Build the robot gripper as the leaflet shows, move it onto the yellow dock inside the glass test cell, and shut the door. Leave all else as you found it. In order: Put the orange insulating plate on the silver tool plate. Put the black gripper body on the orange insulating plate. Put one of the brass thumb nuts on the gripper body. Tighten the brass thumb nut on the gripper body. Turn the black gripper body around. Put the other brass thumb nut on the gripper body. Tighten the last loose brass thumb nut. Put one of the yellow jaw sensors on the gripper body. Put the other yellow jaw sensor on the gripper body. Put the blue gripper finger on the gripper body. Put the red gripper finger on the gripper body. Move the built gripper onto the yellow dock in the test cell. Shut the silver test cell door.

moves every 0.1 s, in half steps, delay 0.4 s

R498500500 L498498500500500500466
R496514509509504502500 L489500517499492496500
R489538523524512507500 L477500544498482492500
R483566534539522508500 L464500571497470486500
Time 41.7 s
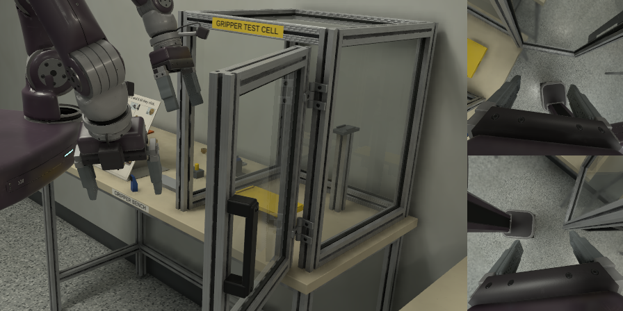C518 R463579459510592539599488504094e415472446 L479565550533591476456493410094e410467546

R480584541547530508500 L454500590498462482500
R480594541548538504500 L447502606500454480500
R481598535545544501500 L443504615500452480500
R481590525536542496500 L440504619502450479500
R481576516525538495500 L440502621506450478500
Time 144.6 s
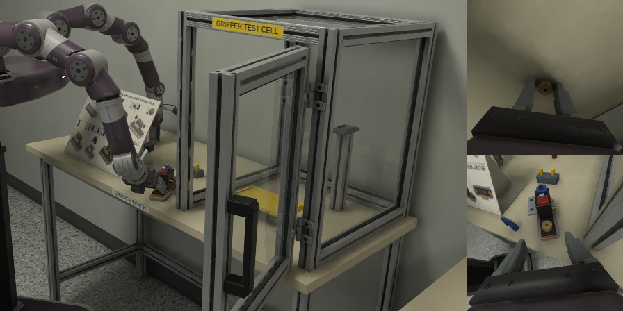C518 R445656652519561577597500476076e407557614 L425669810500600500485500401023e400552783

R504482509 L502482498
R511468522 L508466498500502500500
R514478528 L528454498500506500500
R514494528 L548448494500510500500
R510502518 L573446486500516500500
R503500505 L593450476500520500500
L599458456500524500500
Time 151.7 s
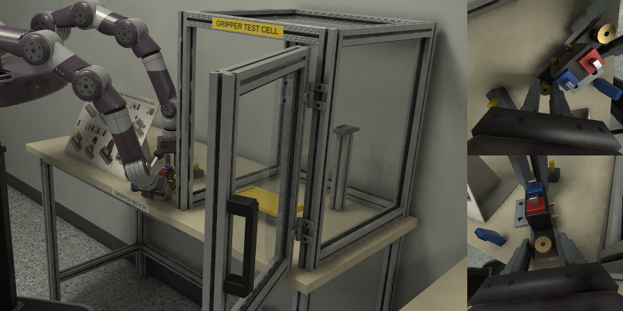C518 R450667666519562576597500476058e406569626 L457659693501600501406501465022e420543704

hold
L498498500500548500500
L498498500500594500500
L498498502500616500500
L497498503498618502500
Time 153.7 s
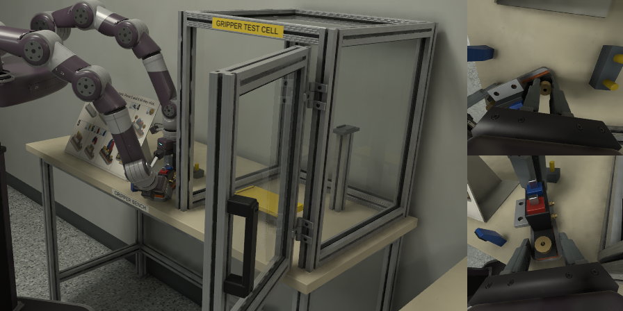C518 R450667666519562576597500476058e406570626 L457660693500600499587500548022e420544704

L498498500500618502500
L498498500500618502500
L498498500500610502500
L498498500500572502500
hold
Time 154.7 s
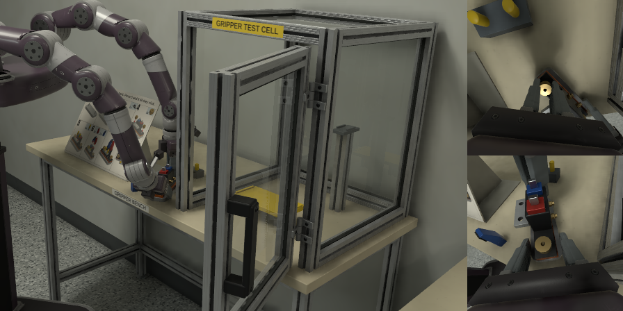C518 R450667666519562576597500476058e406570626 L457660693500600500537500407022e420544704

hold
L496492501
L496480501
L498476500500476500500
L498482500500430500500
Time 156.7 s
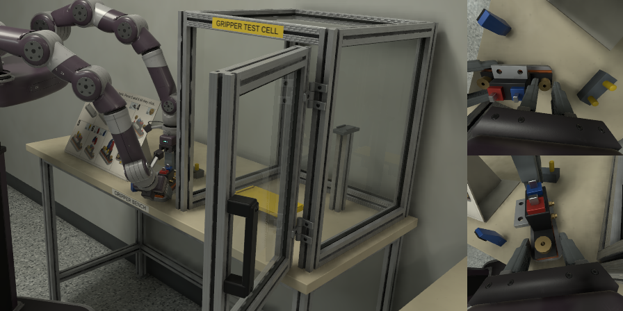C518 R450667666519562576597500475058e406570626 L457656693500600500519500598028e420540704

L498498500500382498500
L498498500500382500500
L498498502500382500500
L498500502502382500500
L496502501502382500500
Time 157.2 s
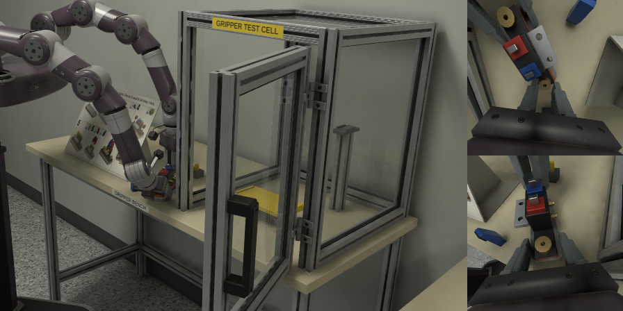C518 R450667666519562576597500475058e406569626 L457656693501600500423501564028e420540704

L496508501500406498500
L498516500500452498500
L498518500
L498512500
L498502500500500500472
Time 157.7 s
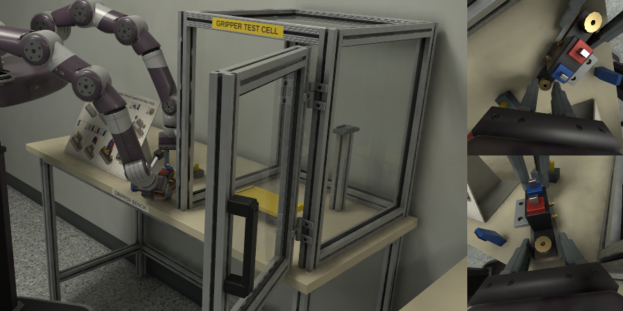C518 R450667666519562576597500475058e406569626 L457657693500600500405500468028e420541704

hold
L498498500
hold
L498498500500526500500
L498498500500572500500
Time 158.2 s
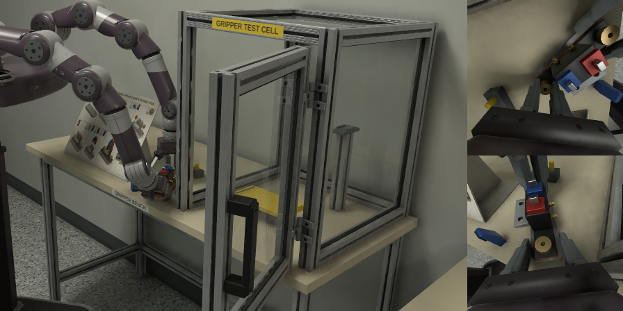C518 R450667666519562576597500476058e406569626 L457660693500600500407500463022e420544704

L498498500498606500500
L498498500498616500500
L498498500498620500500
L496498501500618500500
L496498501500618502500
L496498501500618502500
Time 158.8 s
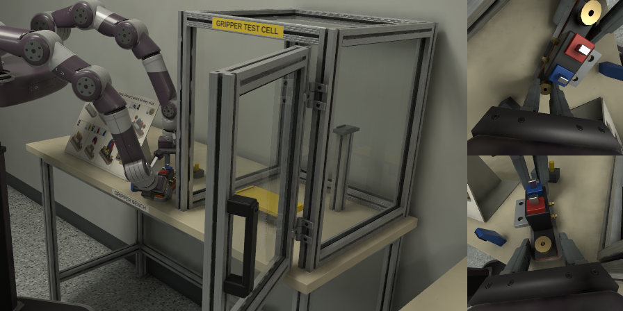C518 R450667666519562576597500475058e406569626 L457660693500600500401500516022e420544704

R498498500 L496498501498620502500
L496498501500618502500
L496498501500618502500
L496498501500620502500
L497498503500618502500
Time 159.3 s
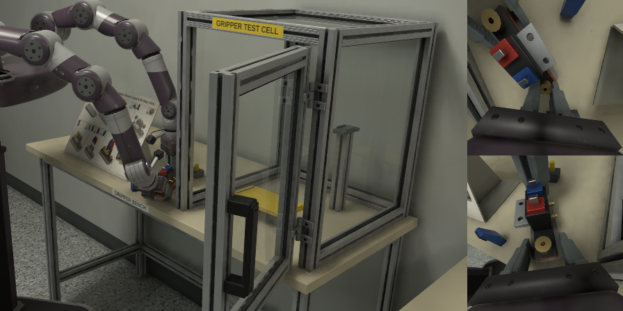C518 R450667666519562576597500476058e406570626 L457660693501600500467501594022e420544704

L497498503500618502500
L497498503500620500500
L497498503500618500500
L498498502500618502500
L499498504500618502500
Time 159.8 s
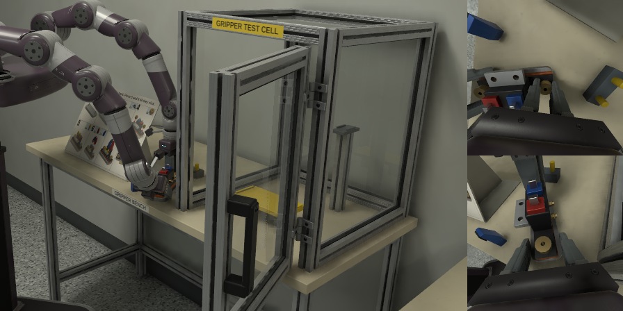C518 R450667666519562576597500476058e406570626 L457660693500600499567500574022e420544704

L499498504500620500500
L499498504500618500500
L498498502500618502500
L498498502500618502500
L500498502500592500500
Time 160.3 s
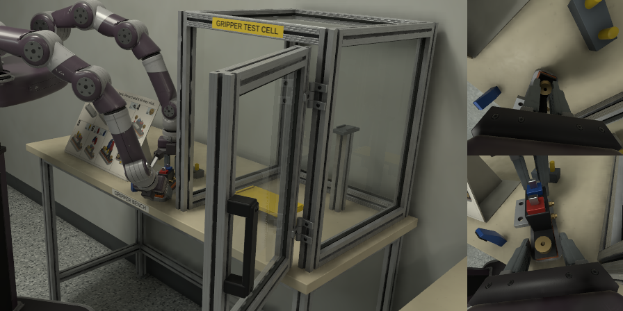C518 R450667667519562576597500476058e406570626 L456660693500600500597500477022e420544704

L500498502500546500500
L500498502500514500500
hold
hold
L500498502500498500510
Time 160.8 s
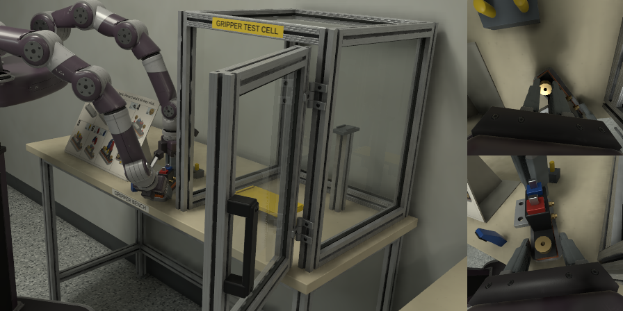C518 R450667667519562576597500476058e406570626 L456660693500600500539500408022e420544704

L500498502500498500506
hold
hold
L498492500
L498480500
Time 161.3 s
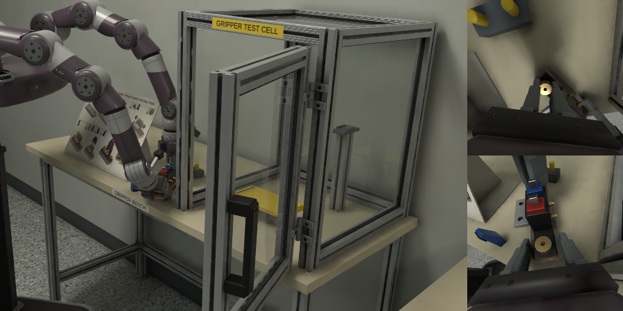C518 R450667666520562576597500475058e406570625 L456660693500600500537500407030e420544704

L498474500500474500500
L498480500502430500500
L498492500502396500500
L498496500500384500500
L496498501500380500500
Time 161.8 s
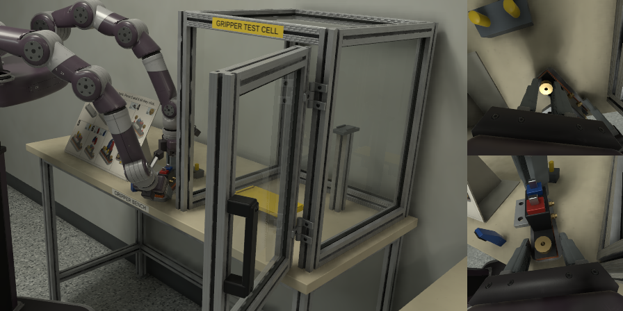C518 R450667666520562576597500475058e406570626 L457658693500600500539500408028e420541704

L496498501500380500500
L496498501500382500500
L498498502500382500500
L498498500500382500500
L498498500502380500500
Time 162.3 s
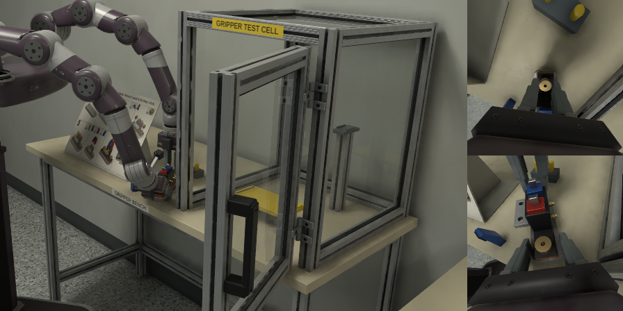C518 R450667666520562576597500475058e406569626 L457656693500600500598500478028e420541704

L498498500502382500500
L498498500500380498500
L498498500500382498500
L498498500500382500500
L498498500500382500500
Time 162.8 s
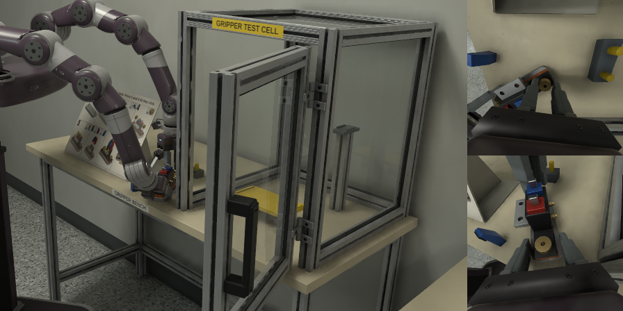C518 R450667666520562576597500475058e406569626 L457656693500600500566500575028e420541704

L498498500500382500500
L498498500500382498500
L498498500502382498500
L498498500500380500500
L498498500500382500500
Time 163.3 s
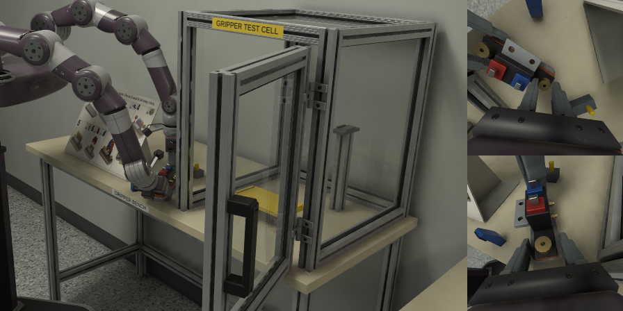C518 R450667666520562576597500475058e406569626 L457656693500600500465500594028e420541704

L498500502500382498500
L498502500502380498500
L498508500500408500500
L498516500500454500500
L498518502
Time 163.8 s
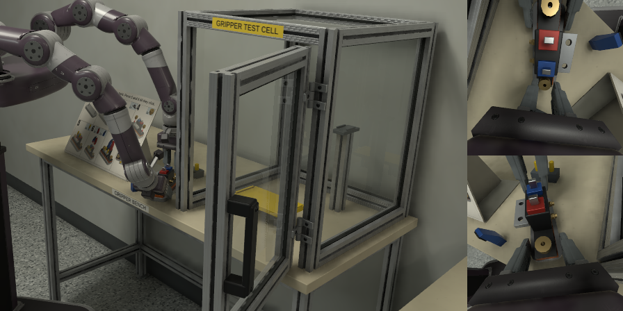C518 R450667666520562576597500475058e406569626 L457656693500600500401500515028e419541704

L498512500
L498504500500500498472
hold
hold
L498498500500502500500
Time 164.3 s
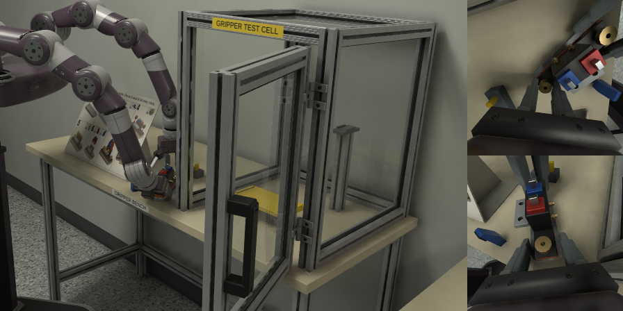C518 R450667666520562576597500475058e406569626 L456660693500600500407500462028e420544704

L498498500500526500500
L498498500500572500500
L498498500500606500500
L498498500500616500500
L498498500500618502500
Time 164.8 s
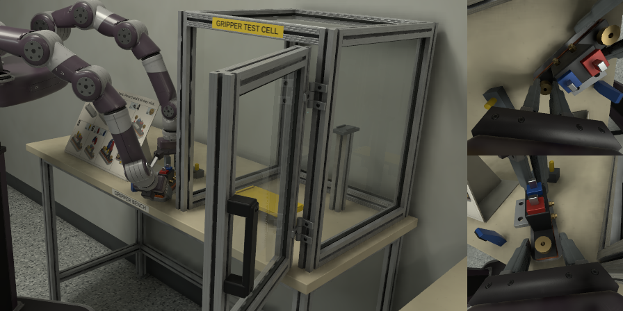C518 R450667666519562576597500475058e406569626 L457660693500600500407500464022e420544704

L496498501500618502500
L496498501498618502500
L496498501498616502500
L496498501500618502500
L496498501500618502500
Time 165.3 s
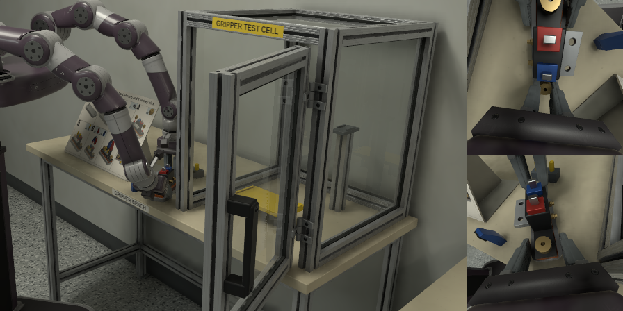C518 R450667666519562576597500475058e406569626 L457660693501600500417501555022e420544704

L497498503500618502500
L497498503500618502500
L497498503500618502500
L497498503500618502500
L497498503500618502500
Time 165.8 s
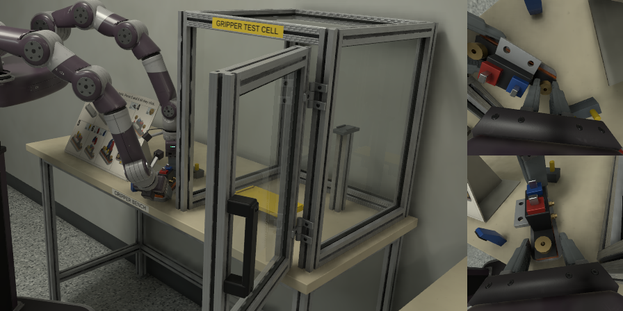C518 R450667666519562576597500476058e406569626 L457660693500600499508501600022e420544704

L497498503500620500500
L497498505500618500500
L499498504500618502500
L499498504500620502500
L499498504500618502500
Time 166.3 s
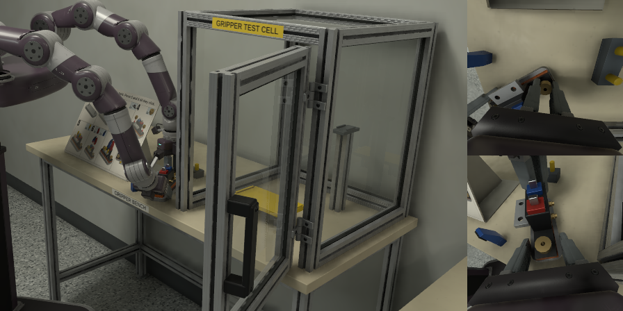C518 R450667666519562576597500476058e406570626 L457660693500600500591500541022e420545704

L499498504500618500500
L498498502500618500500
L498498502500594502500
L500498502500548502500
hold
